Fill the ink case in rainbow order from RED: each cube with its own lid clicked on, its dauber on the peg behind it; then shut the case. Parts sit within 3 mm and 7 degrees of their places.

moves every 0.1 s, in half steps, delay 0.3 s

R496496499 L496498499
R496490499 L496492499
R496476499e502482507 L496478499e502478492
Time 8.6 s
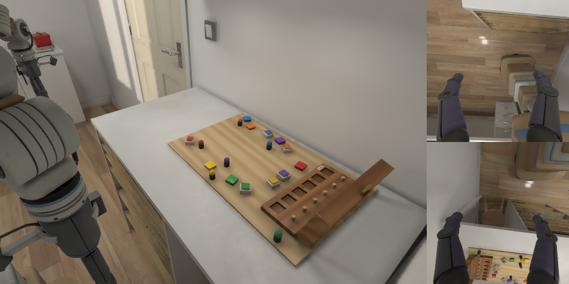C536 R453594298500600500432500573126t500426646i500574647e406526268 L347600458500600500568500427126t500575646i500426647e300533427

R496460501e503464505 L496462499e497456489
R496450501e502454507 L496450499e499448487
R496448499e501456511 L496448499e507456489
R498450499e502458509 L498450501e510462494
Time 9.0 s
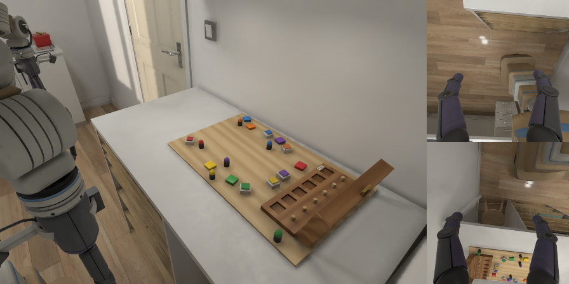C536 R453591298500600500432500573126t500426646i500574647e406525268 L347596458500600500568500427126t500575646i500426647e300531426

R498458501e505460504 L498462499e506464502
R498476501e509474498 L496480499e502476507
hold
hold
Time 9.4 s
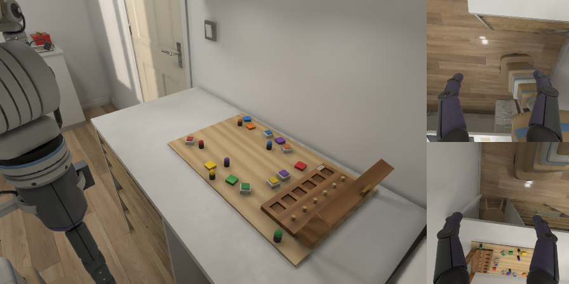C536 R453580298500600500432500573126t500426646i500574647e405514269 L347586458500600500568500427126t500575646i500426647e300520424

hold
hold
R496496499
B500499502
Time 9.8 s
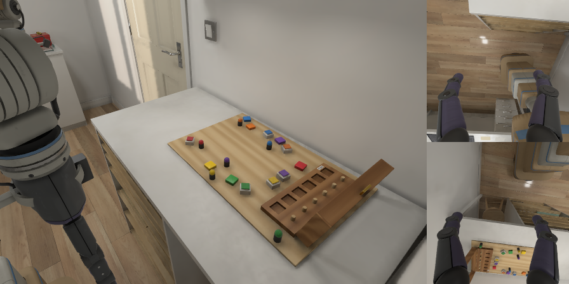C536 R453579298500600500432500573126t500426646i500574647e406511268 L347584458500600500568500427126t500575646i500426647e299516425

B501496508
B502492516
B503489524
B503485532
B504480541
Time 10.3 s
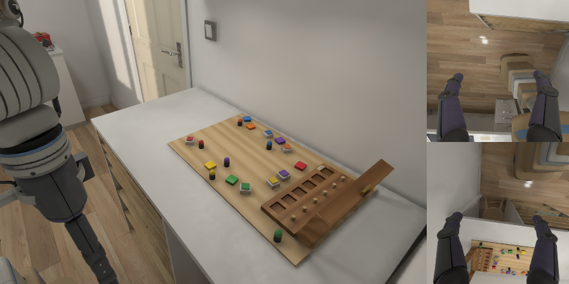C536 R454579299500600500431500572126t500426646i500574647e407511269 L346584458500600500569500428126t500575646i500426647e299516424

B506477549
B507475554
B508471561
B508468567
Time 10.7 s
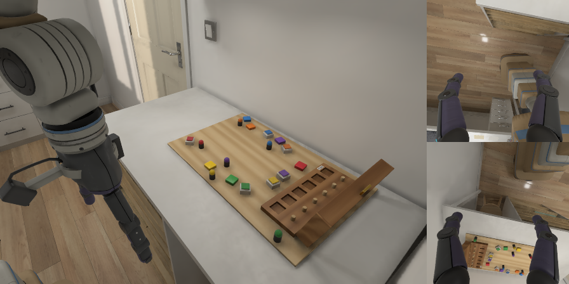C536 R461579309500600500424500566126t500426646i500574647e418511274 L339584457500600500576500434126t500575646i500426647e296516419

B509466572
B510464576
L498498499 B510463577
B511463579
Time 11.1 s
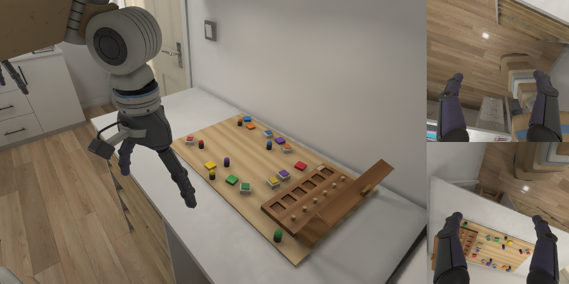C536 R474579330500600500414500551126t500426646i500574647e437511288 L327584454500600500586500449126t500575646i500426647e291516409

B511462582
B511460585
B511461582
B511462582
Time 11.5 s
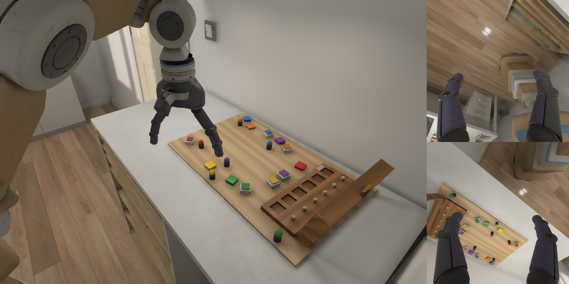C536 R484579359500600500405500530126t500426646i500574647e458511310 L313584446500600500595500470126t500575646i500426647e288516394

B511463579
B510463577
B509466572
B509469567
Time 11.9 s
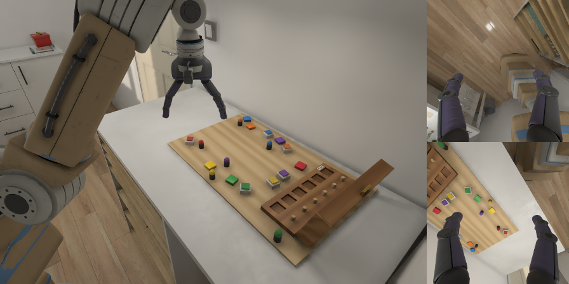C536 R487579393500600500400500505126t500426646i500574647e473511339 L299584434500600500600500495126t500575646i500426647e288516377

B508471562
B507473557
B506476550
B505480542
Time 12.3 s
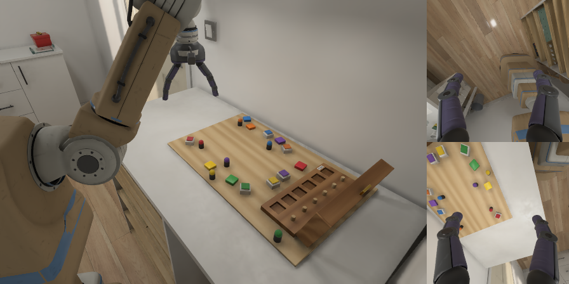C536 R482579422500600500401500483126t500426646i500574647e481511367 L290584421500600500599500517126t500575646i500426647e291516363

B504483535
B503487527
B502492518
B501495510
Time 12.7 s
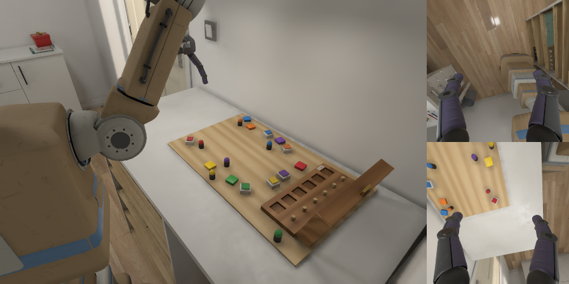C536 R475579442500600500405500468126t500426646i500574647e482511386 L286584411500600500595500532126t500575646i500426647e296516354

hold
hold
hold
hold
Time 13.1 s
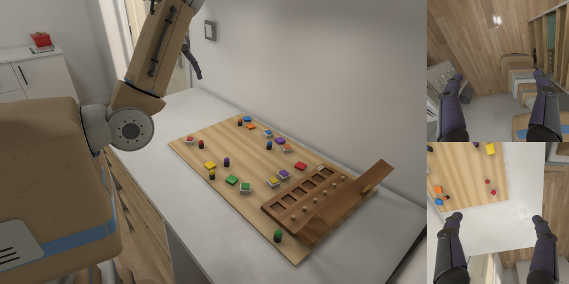C536 R471579449500600500407500463126t500426646i500574647e482511394 L284584407500600500593500537126t500575646i500426647e298516351

E498501
E481508
E452520
E418534
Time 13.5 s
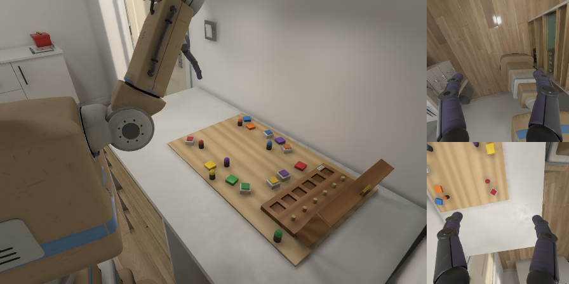C536 R471579449500600500407500462126t500426646i500574647e482511394 L284584407500600500593500538126t500575646i500426647e298516351

E392544
E382549
E393544
E421533
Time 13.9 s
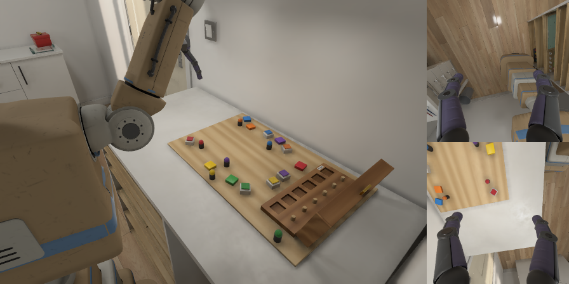C536 R471579449500600500407500463126t500426646i500574647e482511394 L284584407500600500593500538126t500575646i500426647e298516351

hold
hold
hold
hold
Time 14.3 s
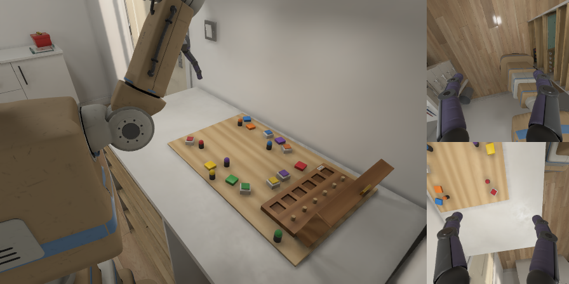C536 R471579449500600500407500463126t500426646i500574647e482511394 L284584407500600500593500538126t500575646i500426647e298516351

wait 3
R503502494499498499500
R524526487494490492500
R556568471486474480500
R584606448474456475500e517520517
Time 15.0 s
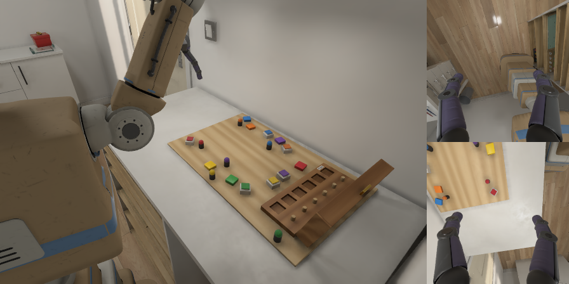C536 R471579449500600500407500463126t500426646i500574647e482511394 L284584407500600500593500538126t500575646i500426647e298516351

R593616429467448476500e517522517
R580602422467452482500e517522517
R550570437476466490500e511516514
R521530464487482496500
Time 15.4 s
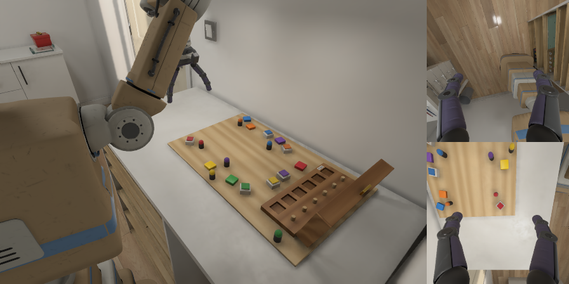C536 R483593443513599490416505445126t500426646i500574647e486514396 L284584407500600500593500538126t500575646i500426647e298516351

R504504487
hold
hold
hold
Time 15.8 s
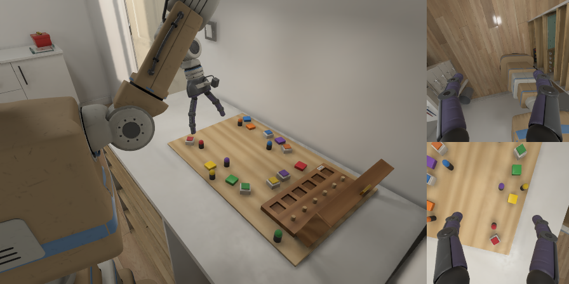C536 R495609430525594477434500425126t500426646i500574647e489517398 L284584407500600500593500538126t500575646i500426647e298516351

hold
R499496496
R497492494
hold
hold
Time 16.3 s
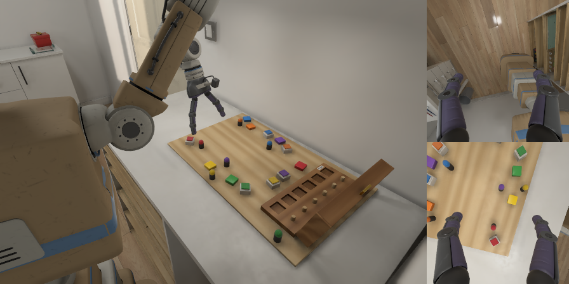C536 R495609430526594477434500425126t500426646i500574647e489517398 L284584407500600500593500538126t500575646i500426647e298516351

hold
R515502493t500507500i500493500
R538506487501500501500t500512500i500488500
R562510480503500503500t500511500i500489500
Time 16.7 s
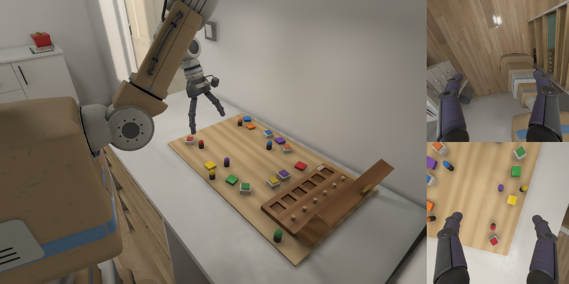C536 R495609430526594477434500425126t500426646i500574647e489517398 L284584407500600500593500538126t500575646i500426647e298516351

R579514474504500504500t500509499i500490499
R589516472506500503500t500507500i500489500
R592516472506500503500t500506500i500489500
R593516471503500503500t500506500i500488500
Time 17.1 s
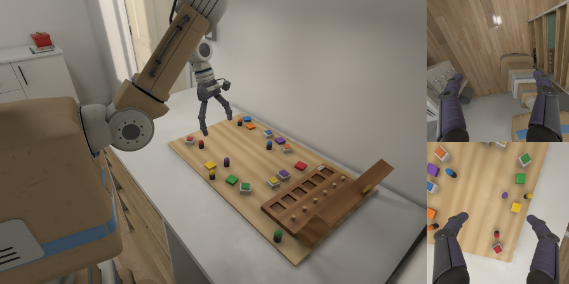C536 R503611428524594478434499425110t500436646i500563647e494518395 L284584407500600500593500537126t500575646i500426647e298516351

R596518471504500501500t500506500i500489500
R597518472504500501500t500507500i500489500
R596516471504500501500t500508500i500488500
R596516471504500501500t500508500i500488500
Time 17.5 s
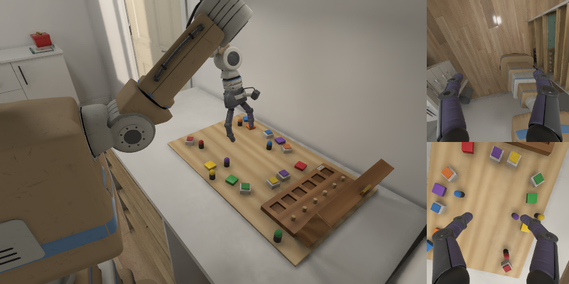C536 R525616422520596481434499425086t500446646i500548647e504523387 L284584407500600500593500538126t500575646i500426647e298516351

R596516471506500503500t500508500i500488500
R596518471506500503500t500508500i500495500
R595520472504500501500t500509500i500495500
R589518475504500501500t500512500
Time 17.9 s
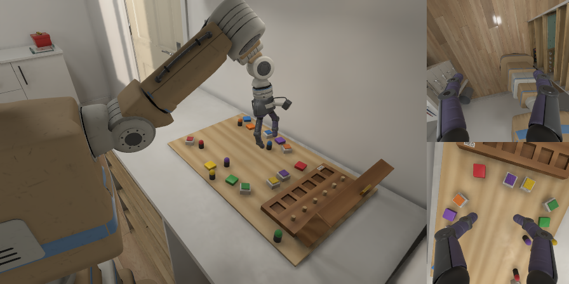C536 R546620416517597484434499425063t500455646i500535647e510528382 L284584407500600500593500538126t500575646i500426647e298516351

R580518478504500501500t500505499i500490498
R558522481504498501500t500518495i500470489
R535524487t500506499i500493498
R514514494503500500500t500500501i500509502
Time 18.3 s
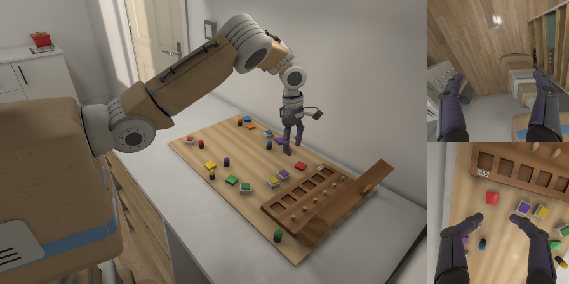C536 R566625411514598487433500425045t500467646i500529647e515536384 L284584407500600500593500538126t500575646i500426647e298516351

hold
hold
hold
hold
